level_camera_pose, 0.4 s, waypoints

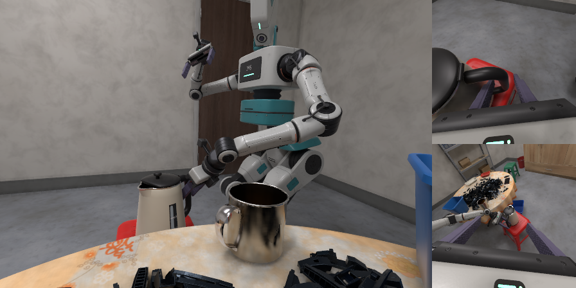R -95 -173 1018, -9 59 -80, -84 39 38, 128. L -95 315 731, -50 75 44, 61 -6 79, 54. Camera 823, 1 17 99, 100 -3 0
R476457505491559420416539538128 L476579433450575544561494579054

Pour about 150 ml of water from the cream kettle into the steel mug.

L478576431450575544561494579054
